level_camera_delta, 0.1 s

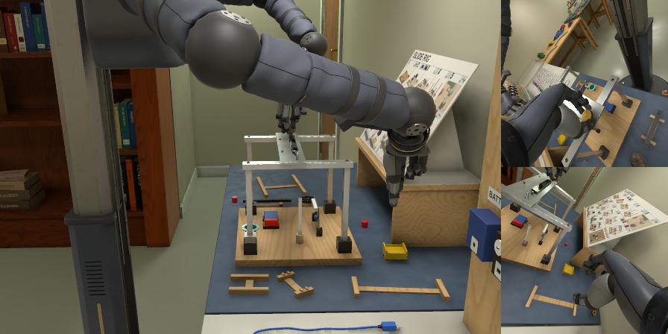R 262 328 856, 4 99 13, 29 -14 95, 44, tips 15 18 124, 24 76 125, 6 76 125, -10 40 66, -21 39 60. L 94 285 1222, 0 100 -1, 53 1 85, 16, tips 15 -30 124, 24 -61 125, 6 -62 125, -10 -43 56, -22 -42 51. Base. Camera 1362, -1 30 95, 100 2 0

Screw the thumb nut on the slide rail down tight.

R500500499500500500501t500500500i500500500m500500500r500500500l500500500 L500500499501532499485t500488496i498507498m500505498r500500500l501501501 B500500500
